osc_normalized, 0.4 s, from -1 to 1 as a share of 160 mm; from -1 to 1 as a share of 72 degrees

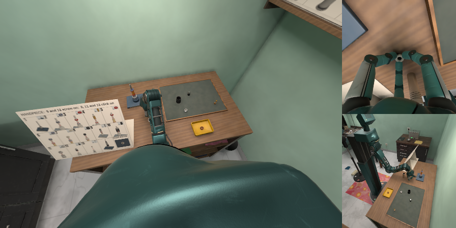R 524 -45 840, 0 0 -100, -93 -37 0, 15, tips 0 -15 151, 15 8 152, -14 8 152. Base. Camera 98 -25 1493, 48 -19 -86, -36 -93 0

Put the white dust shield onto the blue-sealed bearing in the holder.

[0.016, 0.009, 0.143, 0.000, 0.000, 0.000, 0.99, 0.000, 0.000, 0.000, 0.000, 0.000, 0.000, 0.000, 0.000, 0.000, 0.000, 0.000, 0.000]
